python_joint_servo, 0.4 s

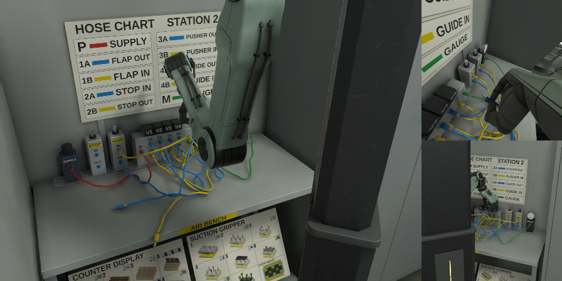R joints 49 11 103 -24 -99 89, 374 -440 192, 35 -5 -93, -73 -64 -24, 0, tips 22 44 128, 24 68 131, 8 54 76, -14 52 67. Torso joints 823. Base. Camera -57 642 733, 28 -84 -46, -95 -32 0
arm.servo_j([0.855, 0.196, 1.798, -0.414, -1.735, 1.560])
arm.gripper.move(0.000)
arm.move_thumb(0.022, 0.044, 0.128)
arm.move_index(0.024, 0.068, 0.131)
arm.move_middle(0.008, 0.054, 0.076)
arm.move_ring(-0.014, 0.052, 0.067)
torso.move(0.823)
base.move(0.000, 0.000, 0.000)

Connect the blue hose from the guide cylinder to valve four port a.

arm.servo_j([0.857, 0.279, 1.587, -0.361, -1.591, 1.566])
arm.move_thumb(0.027, 0.068, 0.113)
arm.move_index(0.030, 0.044, 0.113)
arm.move_ring(-0.013, 0.051, 0.067)
